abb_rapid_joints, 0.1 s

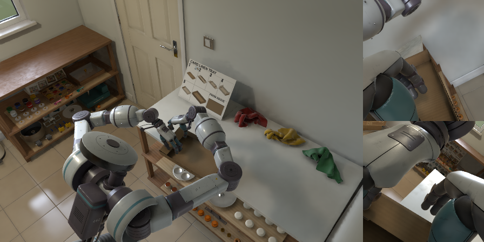R joints 119 18 -82 87 111 -63 -42, 700 189 891, -3 8 -100, -26 96 8, 80, tips 22 8 153, 30 108 155, 6 109 154. L joints 90 64 -57 122 109 -53 -39, 592 128 868, 3 -29 -96, -11 95 -29, 57, tips 21 -18 153, 30 -96 155, 6 -96 154. Torso joints 305. Base. Camera -144 -809 2293, 47 53 -71, 71 -70 -6
T_ROB_R: MoveAbsJ [118.6,18.3,-82.2,86.8,110.6,-63.0,-42.3], vmax, fine, tool0;
T_ROB_R: g_MoveTo 79.9;
T_ROB_R: Set_thumb [21.6,7.9,153.2];
T_ROB_R: Set_index [29.9,107.9,154.7];
T_ROB_R: Set_middle [6.1,108.6,154.3];
T_ROB_L: MoveAbsJ [90.1,64.3,-57.1,121.8,109.3,-53.1,-39.3], vmax, fine, tool0;
T_ROB_L: g_MoveTo 57.2;
T_ROB_L: Set_thumb [21.4,-18.5,153.2];
T_ROB_L: Set_index [29.6,-95.8,154.7];
T_ROB_L: Set_middle [5.7,-96.3,154.4];
Set_torso [305.0];
Set_base [0.0,0.0,0.0];

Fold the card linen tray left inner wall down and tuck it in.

T_ROB_R: MoveAbsJ [121.1,15.0,-84.9,85.1,107.6,-65.4,-39.8], vmax, fine, tool0;
T_ROB_R: g_MoveTo 62.9;
T_ROB_R: Set_thumb [21.6,19.0,153.2];
T_ROB_R: Set_index [29.9,101.9,154.7];
T_ROB_R: Set_middle [6.1,97.6,154.3];
T_ROB_L: MoveAbsJ [89.9,64.2,-57.1,121.6,109.5,-52.9,-39.7], vmax, fine, tool0;
T_ROB_L: g_MoveTo 57.9;
T_ROB_L: Set_thumb [19.7,-18.3,153.3];
T_ROB_L: Set_index [29.5,-96.0,154.7];
T_ROB_L: Set_middle [5.7,-96.7,154.4];
